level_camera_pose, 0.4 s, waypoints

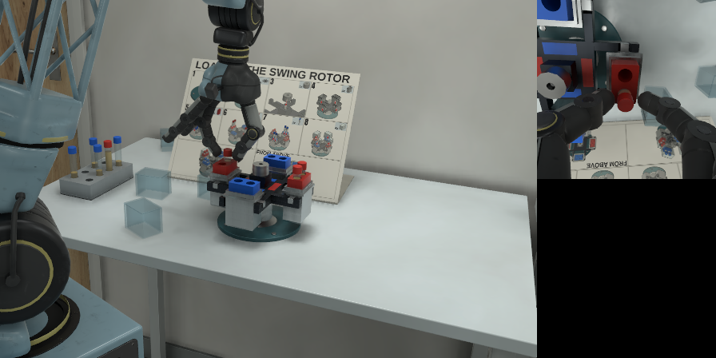R -71 370 1136, -5 100 3, -92 -6 39, 25, tips 0 -25 176, 30 119 162, 0 23 178, -30 117 164. Base. Camera 514, 1 36 93, 100 -3 0
R482592534495600503408494539025t500500500i500500500m500500500r500500500 B500500500

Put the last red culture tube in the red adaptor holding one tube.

R482589534495600502409495540025t500499500i500505496m500498500r500508493
